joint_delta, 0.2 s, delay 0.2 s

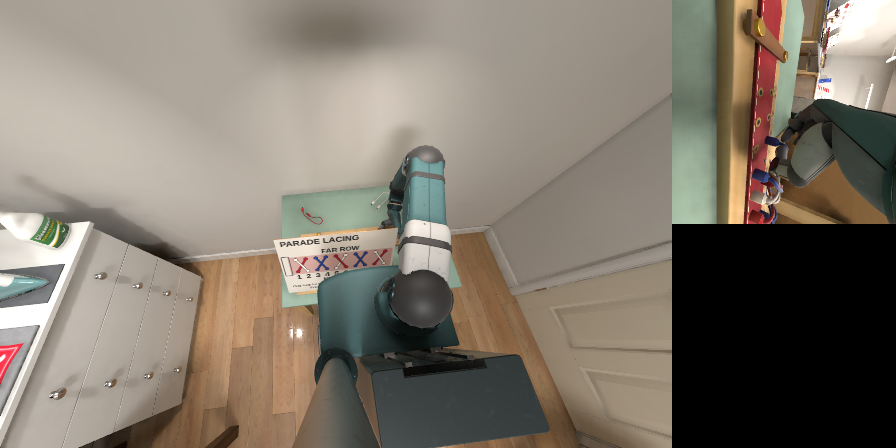R joints 18 85 73 80 118, 377 -77 43, -34 66 -67, -89 -45 0, 3, tips 18 34 105, 19 58 107, 7 45 69. Torso joints 833. Base. Head -6 63. Camera 4 166 965, 45 -4 -89, -10 -100 0

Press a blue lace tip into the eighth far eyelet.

R515452530513490506t500497501i498506500m500499504 B500500500
